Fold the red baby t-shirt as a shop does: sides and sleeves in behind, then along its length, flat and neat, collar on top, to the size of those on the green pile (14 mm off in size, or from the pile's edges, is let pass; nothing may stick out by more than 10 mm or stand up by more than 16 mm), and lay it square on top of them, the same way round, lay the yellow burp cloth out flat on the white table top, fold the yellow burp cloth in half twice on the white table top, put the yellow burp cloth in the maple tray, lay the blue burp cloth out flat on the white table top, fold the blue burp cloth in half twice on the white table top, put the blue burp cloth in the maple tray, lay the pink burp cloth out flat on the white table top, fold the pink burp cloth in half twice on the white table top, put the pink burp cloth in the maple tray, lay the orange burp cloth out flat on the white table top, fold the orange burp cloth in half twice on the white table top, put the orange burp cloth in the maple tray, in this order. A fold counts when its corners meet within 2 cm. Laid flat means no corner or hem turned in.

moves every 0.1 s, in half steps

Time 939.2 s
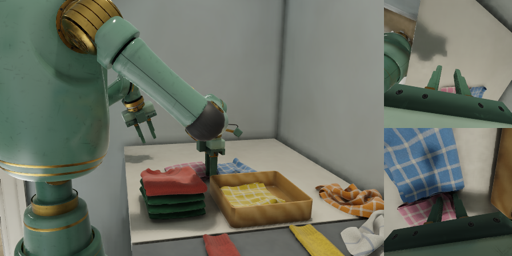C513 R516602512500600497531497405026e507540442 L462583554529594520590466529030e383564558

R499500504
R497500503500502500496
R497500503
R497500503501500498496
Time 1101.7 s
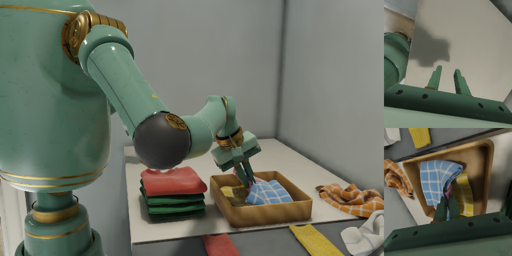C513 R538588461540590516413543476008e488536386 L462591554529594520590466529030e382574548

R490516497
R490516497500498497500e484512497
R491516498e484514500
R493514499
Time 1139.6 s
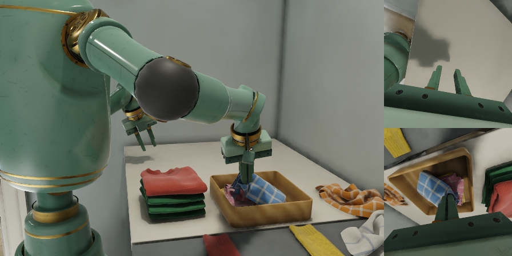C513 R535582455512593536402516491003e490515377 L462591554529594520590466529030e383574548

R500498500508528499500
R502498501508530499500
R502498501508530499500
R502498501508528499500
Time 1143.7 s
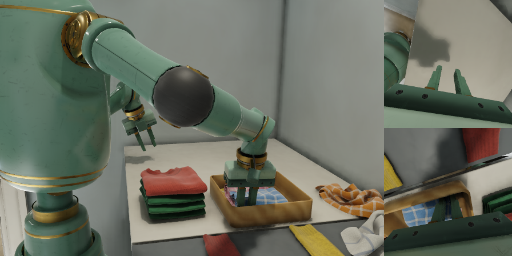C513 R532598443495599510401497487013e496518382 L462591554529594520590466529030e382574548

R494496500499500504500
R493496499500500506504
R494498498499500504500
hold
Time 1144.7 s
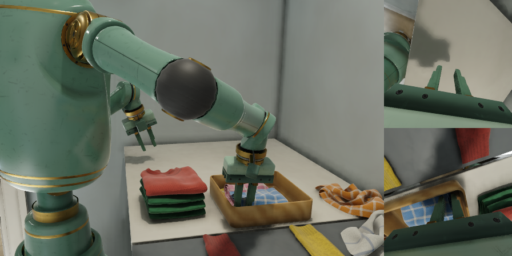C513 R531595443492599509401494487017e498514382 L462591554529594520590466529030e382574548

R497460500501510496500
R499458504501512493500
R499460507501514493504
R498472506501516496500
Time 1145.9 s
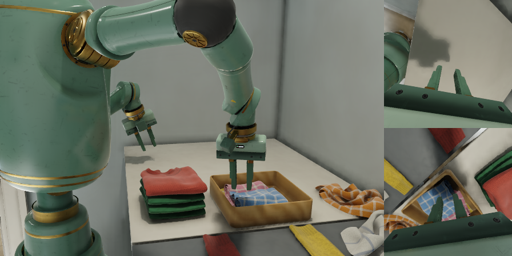C513 R530583446506599509404504527025e504488386 L462591554529594520590466529030e382574548

R502496510498524496500
R502498510500524497500
R502498510500524497504
R502498510500522497500
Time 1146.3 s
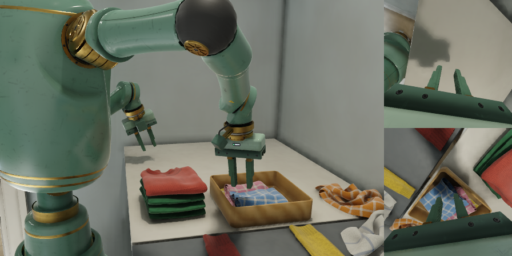C513 R531583448510599507409506542028e505491386 L462591554529594520590466529030e383574548

R502498510498524496500
R502500510500524494500
R501500511501524496500
R502498510503524497500
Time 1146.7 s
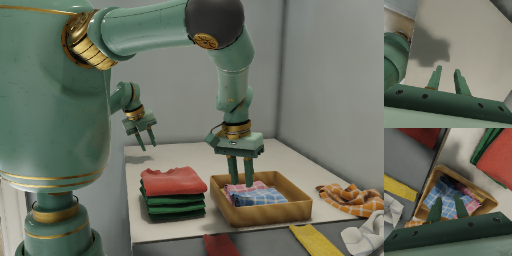C513 R532582451515599504421509560029e509488390 L462591554529594520590466529030e383574548

R501498508504522498504
R501498508504522498500
R501500508504522498500
R501500508506522500500
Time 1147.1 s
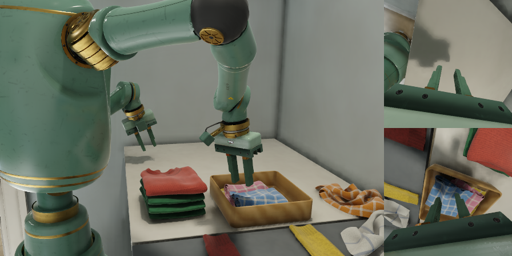C513 R532582453517599504432509573033e510486393 L462591554529594520590466529030e383574548

R501500508506522500500
R502500507504522498500
R501500508504520498504
R501502508504520498500
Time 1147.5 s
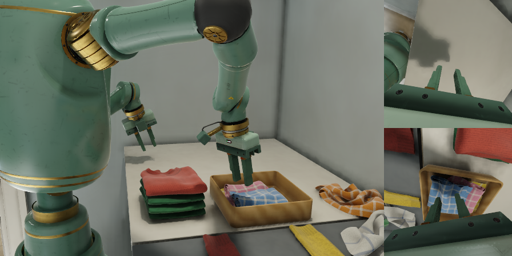C513 R532583455518598504446506584033e512486395 L462591554529594520590466529030e383574548

R501502508504520498500
R501502508504518498500
R502502507504518498500
R500504506504516501500
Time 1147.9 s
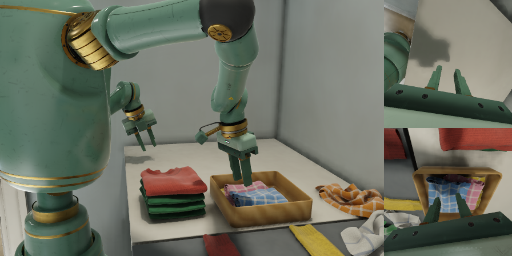C513 R533583456520598504459504591037e513485397 L462591554529594520590466529030e383574548

R499502507504516501500
R499502507504514498500
R499502504503512497503
R500500503503512500500
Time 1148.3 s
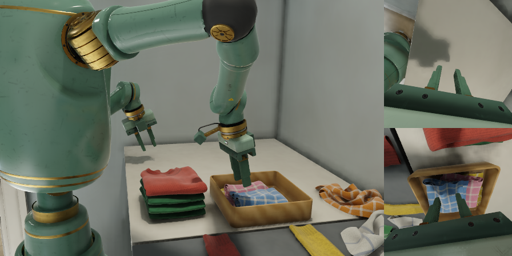C513 R533584458521598505469502595040e514485399 L462591554529594520590466529030e383574548

R500500503503512500500
hold
R499500502
hold
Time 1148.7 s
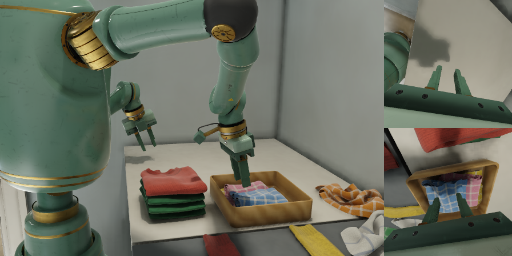C513 R533584458522597505474501597040e515485399 L462591554529594520590466529030e383574548

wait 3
R497500497499498502507
R495500493496492507500
R494502492495486512509
R491502492495484512500
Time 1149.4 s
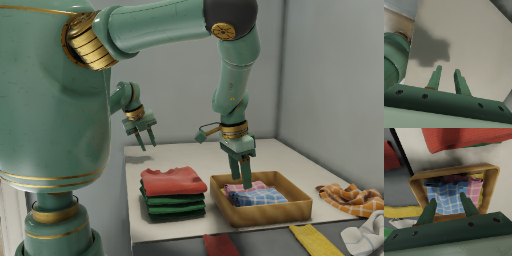C513 R532585457517599504469501595056e515485399 L462591554529594520590466529030e383574548

R489504491494484513507
R491506492495486512500
R494508495498490509500
R494510495499492507500
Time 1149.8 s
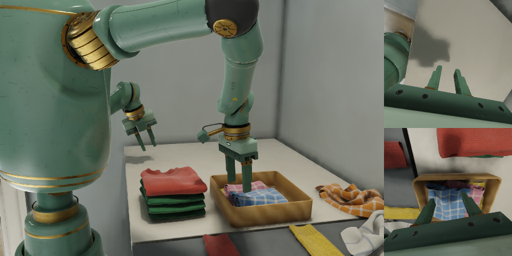C513 R530586456508600502459501591063e515484401 L462591554529594520590466529030e383574548

R495510496499490507504
R495510496499492507500
R497510497499494504500
R498510499499496504500
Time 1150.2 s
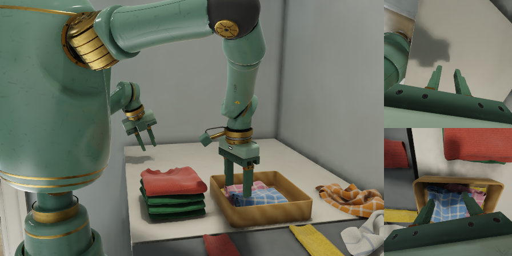C513 R529589455503600502453500588067e516484402 L462591554529594520590466529030e383574548

R498510499499496504500
R497510497500496503500
R497510497500496503500
R500508497500496503500
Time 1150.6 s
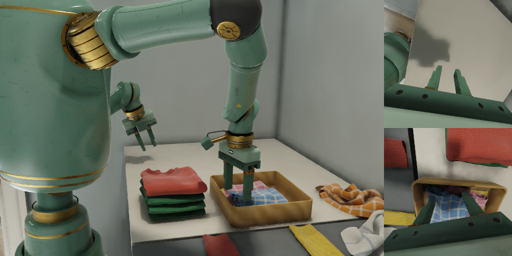C513 R529591454501600502451499587067e517485403 L462591554529594520590466529030e383574548

R498506499
R498502499
hold
R500498500
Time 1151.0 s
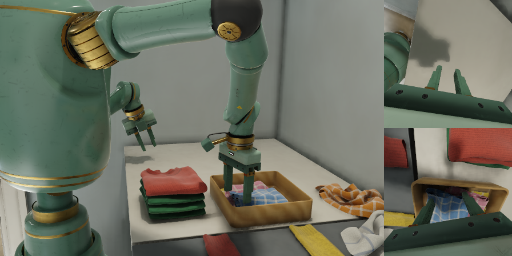C513 R529592454499600502450498586067e518485404 L462591554529594520590466529030e383574548

R500500500500500500504
R503502500500498500500
R504506501499496502500
R503508500499496502500
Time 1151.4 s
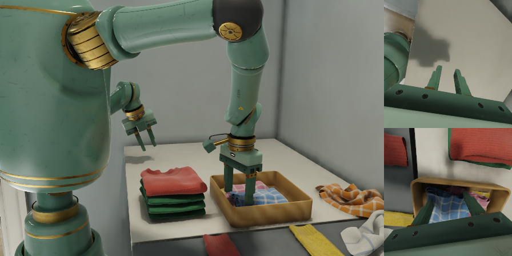C513 R530593454499600501448498585071e518485405 L462591554529594520590466529030e383574548

R500510500500496500500
R500510500501496498500
R500508500500496500500
R498508499500496500500
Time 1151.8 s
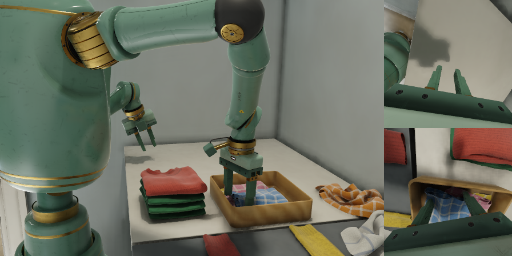C513 R530595454499600501445498584071e519486406 L462591554529594520590466529030e383574548

R497510500500496500500
R499510502500496500500e507498514
R500508500e507494516
R500508500e505498512
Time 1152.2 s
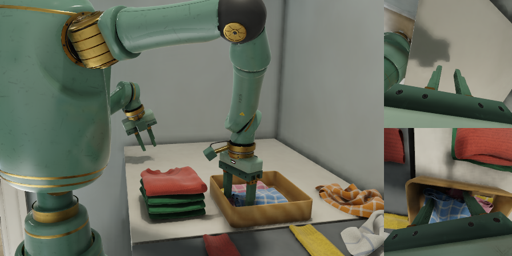C513 R530597454499600501444498583071e520486409 L462591554529594520590466529030e383574548

R500510500e504504508
R500510500e504506508
R499508502
R497508500
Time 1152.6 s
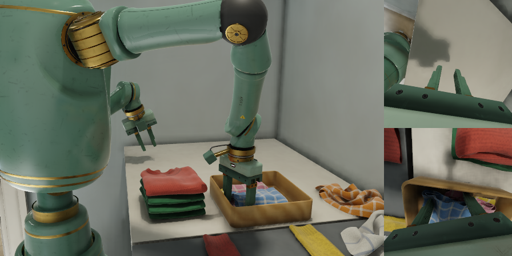C513 R530600454499600501444498583071e521487411 L462591554529594520590466529030e383574548

R498508499e505498512
R498508499e506494515
R500508500e506496515
R500498500e500502500
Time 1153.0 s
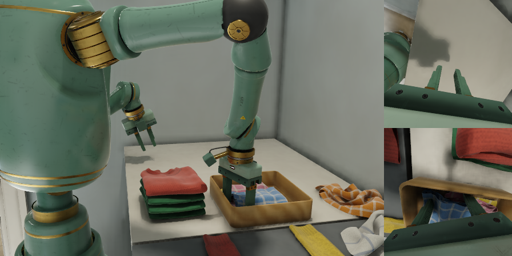C513 R529601454499600501444499583071e522486413 L462591554530594520589466529030e382574548

hold
hold
hold
hold
hold
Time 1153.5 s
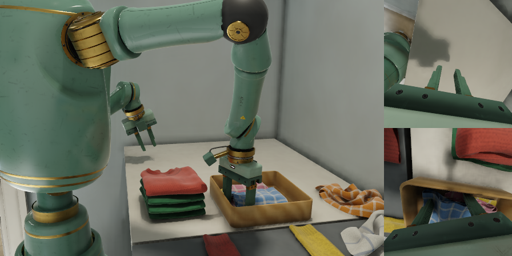C513 R530600454499600501444499583071e522487413 L462591554529594520590466529030e383574548

R500500497
R500500497502502501505
R500502497502504501500
R500502497500506500500
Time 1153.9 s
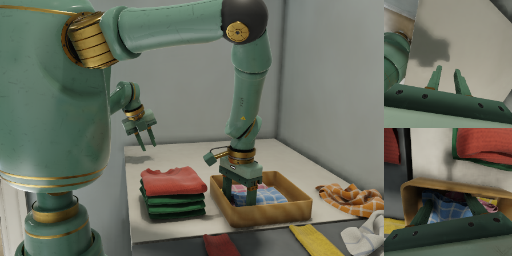C513 R530601454498600502445498584076e522487412 L462591554529594520590466529030e383574548

R500500497500506500497
R497500497500506500500
R498500496500506500500
R498500496500506500505
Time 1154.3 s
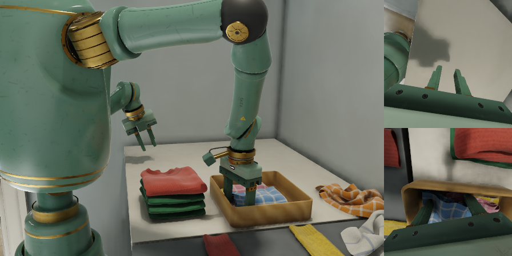C513 R530601453499600502449498586073e522487411 L462591554529594520590466529030e383574548

R498502496500506500500
R497500497500506500504
hold
R498500499500504500500
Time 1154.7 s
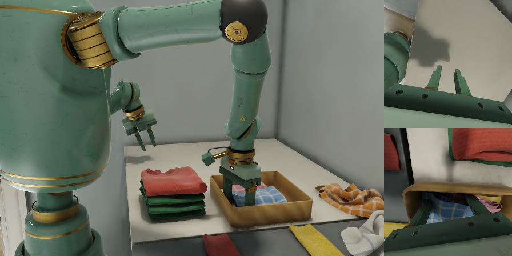C513 R529601453499600501452498588079e521487411 L462591554529594520590466529030e383574548

hold
hold
hold
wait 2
R500502500503500503500
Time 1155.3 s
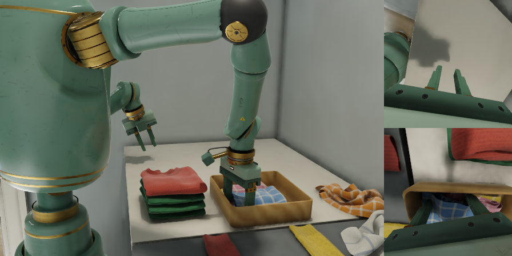C513 R529601453499600501454498589079e521487411 L462591554529594520590466529030e383574548

R500502500506500502500
R498502499506500502500
hold
R500504500503500503500
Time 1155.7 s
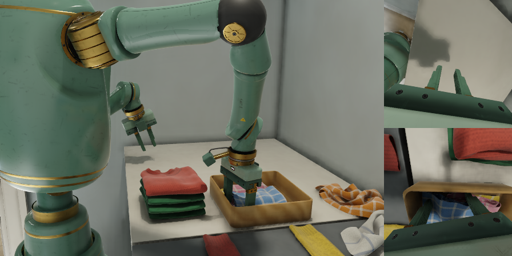C513 R529601453497600504453495588079e521487409 L462591554529594520590466529030e383574548

hold
hold
hold
R500506497502502501505
R500506497502502501504
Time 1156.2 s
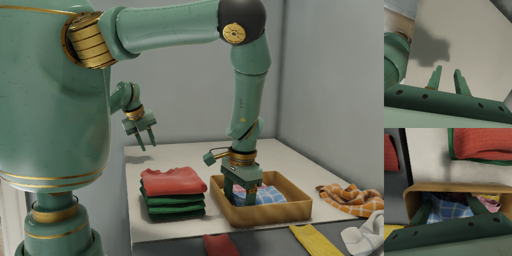C513 R529601453497600505454494588079e520487409 L462591554529594520590466529030e383574548

R500506497500502500500
R498506496
R500506494502504501500
R500506494502504501504
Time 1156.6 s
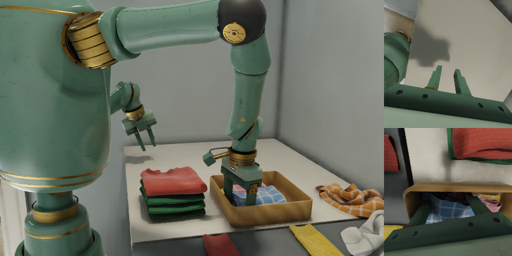C513 R530601453497600504455495589083e520487409 L462591554529594520590466529030e383574548

R497506495502504501500
R497506495502504501500
hold
R498506493500504500500
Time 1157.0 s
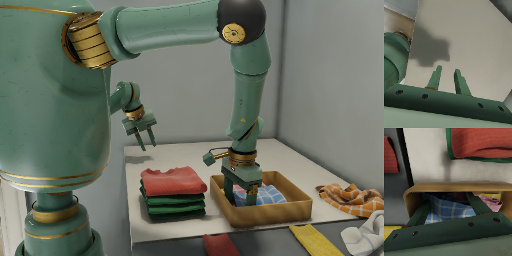C513 R530601452498600505457495590087e520487408 L462591554529594520590466529030e383574548

hold
hold
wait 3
R497496497
R497488497
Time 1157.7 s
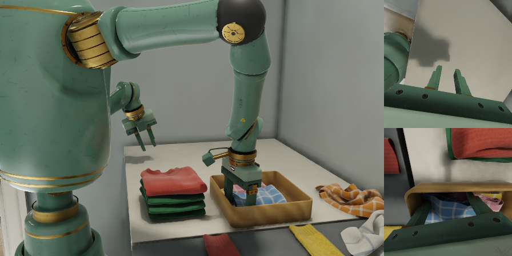C513 R529600452498600504458495591087e520487408 L462591554529594520590466529030e383574548

R500480500502500501500
R499472502500500500490
R497464503497502500500
R500462503496502499493e492480494
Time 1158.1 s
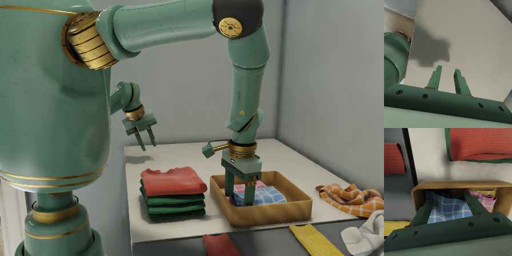C513 R529594452498600504459495591077e518484405 L462591554529594520590466529030e383574548

R502464504494502498500e494480498
R499470504494504498493
R500480506497506495500
R502488507501508490493
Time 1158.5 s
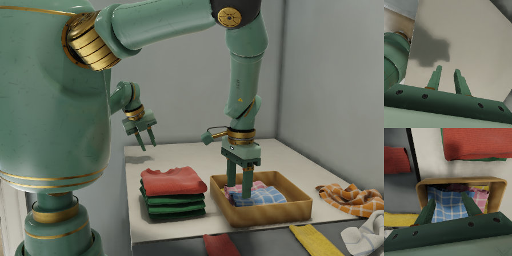C513 R529588453501600501461499592063e517480405 L462591554529594520590466529030e383575548

R503492505503510490500
R502492507505508491493
R502494507502508491500
R502494507502508491495
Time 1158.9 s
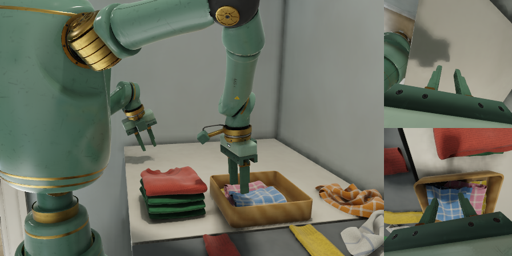C513 R530586454508600503468500595049e516479404 L462591554529594520590466529030e383575548

R502496507502508491500
R502498507502508491497
R500498506502506494500
R502498504501504496500
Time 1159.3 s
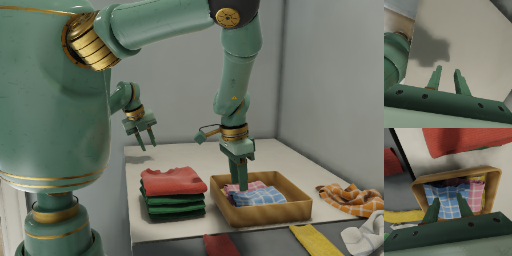C513 R531586456514599504473500596041e516480403 L462591554529594520590466529030e383575548

hold
R500500500501500498500
hold
hold
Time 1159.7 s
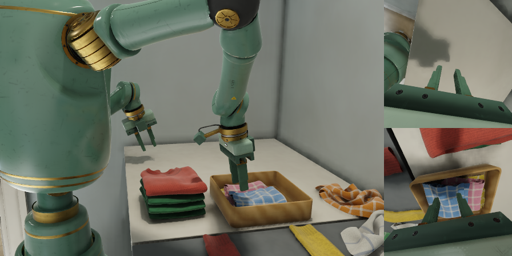C513 R531586456516599504474500597041e516480403 L462591554529594520590466529030e383575548

R497500500500500500492
R497500495497502503500
R498500490498502506500
R498498490498502506500
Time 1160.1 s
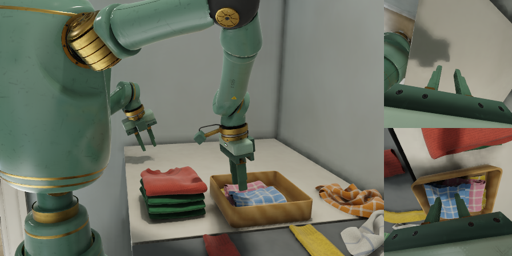C513 R531586455514599503475500597033e516480403 L462591554529594520590466529030e383575548

R496500489498502506490
R496500489499502507500
R498500487499502507500
R498500487498502506500
